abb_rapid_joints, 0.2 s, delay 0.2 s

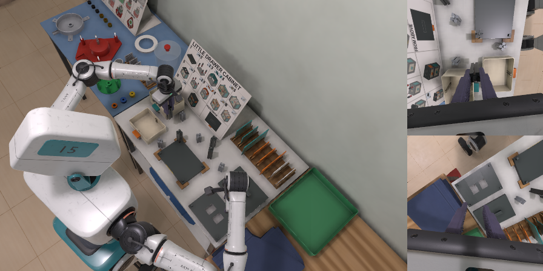R joints 111 79 -88 115 -76 109 -91, 357 -380 243, 0 0 -100, 77 64 0, 40. L joints 102 20 -98 73 -79 90 -40, 542 100 172, 0 0 -100, -100 5 0, 21. Torso joints 346. Base. Camera 30 -464 1402, 37 26 -89, 65 -76 5
T_ROB_R: MoveAbsJ [111.3,78.7,-87.8,115.0,-76.0,109.0,-91.4], vmax, fine, tool0;
T_ROB_R: g_MoveTo 39.7;
T_ROB_L: MoveAbsJ [101.7,19.6,-97.6,73.1,-78.8,89.7,-40.1], vmax, fine, tool0;
T_ROB_L: g_MoveTo 21.1;
Set_torso [345.7];
Set_base [0.0,0.0,0.0];

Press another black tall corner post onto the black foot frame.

T_ROB_R: MoveAbsJ [115.6,78.6,-92.4,114.8,-75.4,108.4,-91.6], vmax, fine, tool0;
T_ROB_L: MoveAbsJ [106.3,20.5,-95.5,93.3,-74.9,89.8,-25.7], vmax, fine, tool0;
T_ROB_L: g_MoveTo 0.0;
Set_torso [344.3];
